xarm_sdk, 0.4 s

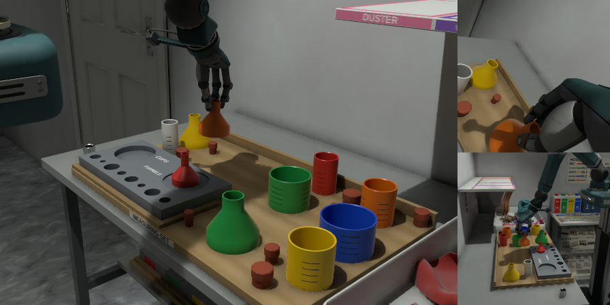R 579 213 187, 1 1 -100, 94 35 1, 15, tips 16 32 124, 21 60 125, 4 63 126. Base. Camera -62 -587 477, 61 71 -37, 76 -65 1
arm.set_servo_cartesian([579.4, 213.3, 186.7, 179.4, -0.2, 110.5])
arm.set_gripper_position(131)
arm.move_thumb(15.7, 31.7, 124.2)
arm.move_index(21.2, 60.1, 125.1)
arm.move_middle(3.9, 62.8, 125.7)
base.move(0.0, 0.0, 0.0)

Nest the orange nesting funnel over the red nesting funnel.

arm.set_servo_cartesian([523.5, 195.0, 186.4, 179.8, 0.0, 111.0])
arm.set_gripper_position(3)
arm.move_thumb(15.0, 38.9, 122.2)
arm.move_index(20.5, 56.9, 123.4)
arm.move_middle(4.3, 58.8, 123.9)
base.move(0.2, 0.0, 0.0)
